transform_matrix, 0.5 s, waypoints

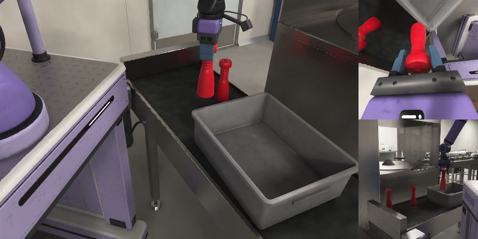R 558 391 303, 0 0 -100, 0 -100 0, 47. Camera 698 -404 654, -22 77 -60, 96 28 0
matrix: 1.000 0.002 -0.002 0.558 0.002 -1.000 0.004 0.391 -0.001 -0.004 -1.000 0.303; gripper: 0.047

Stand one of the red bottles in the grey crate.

matrix: 1.000 0.002 0.000 0.720 0.002 -1.000 0.002 0.280 0.000 -0.002 -1.000 0.296; gripper: 0.037
